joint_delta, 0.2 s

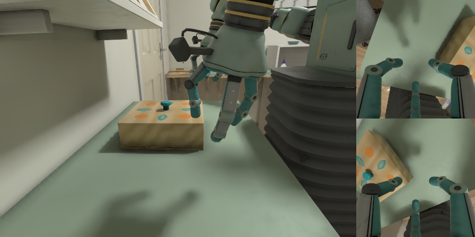R joints 112 46 -101 130 -116 92 35, 427 -164 160, 25 9 -96, -90 -36 -26, 65, tips 0 -41 147, 36 21 147, -35 20 147. L joints 127 58 -124 128 -104 75 13, 424 247 139, 20 -17 -97, 84 -48 26, 63, tips 0 39 147, 34 -20 147, -35 -20 147. Torso joints 262. Base. Camera 455 566 261, 10 -93 -35, -99 -10 -3

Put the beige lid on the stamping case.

R529618495549550495327500t500500500i500500500m500500500 L500499500500500500500499t500500500i500500500m500500500 B500500500
